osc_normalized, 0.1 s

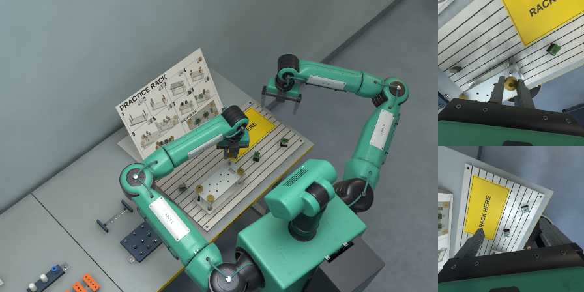R 513 -326 193, 0 1 -100, -76 -65 -1, 110. L 470 -75 138, 0 0 -100, -51 -86 0, 24. Base. Camera -268 593 1616, 44 -36 -82, -59 -81 4

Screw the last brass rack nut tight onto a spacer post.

[0.000, 0.000, 0.000, 0.000, 0.000, 0.000, -1.00, -0.004, 0.002, -0.022, 0.000, 0.000, 0.000, 1.00, 0.000, 0.000, 0.000]
